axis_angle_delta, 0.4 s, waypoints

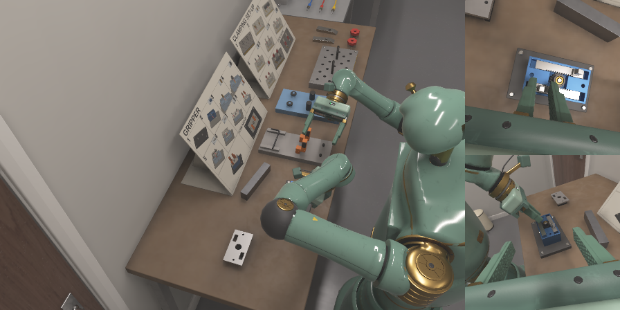R 369 -235 176, 17 91 -38, 98 -18 1, 90. L 383 -43 81, 47 -1 -88, -1 -100 1, 19. Base. Camera 244 732 1219, 27 -59 -76, -94 -33 -7

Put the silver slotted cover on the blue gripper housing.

right position: 1.2 3.0 -0.7; rotation: -0.94 0.10 0.32 2.1; gripper: 11.0
left position: 0.1 0.8 6.5; rotation: -0.05 -0.48 -0.87 6.8; gripper: 5.9
base: 0.0 0.0 0.0
